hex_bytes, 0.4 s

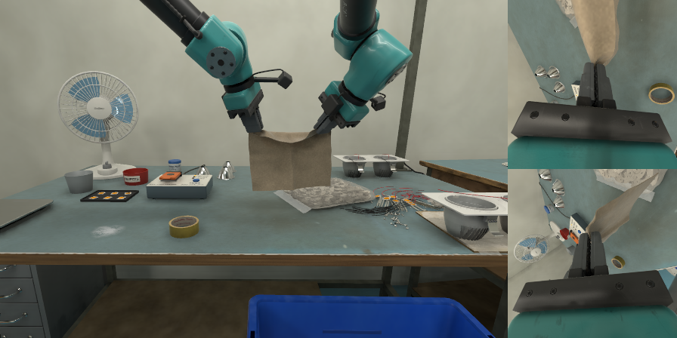R 169 49 646, -39 71 59, 43 71 -57, 2. L 1 47 648, 30 87 39, -34 48 -81, 2. Camera 277, 0 23 97, 100 -1 0

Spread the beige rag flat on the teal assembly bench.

7F78658597F37FC801FFF7F6846871800800800FAF
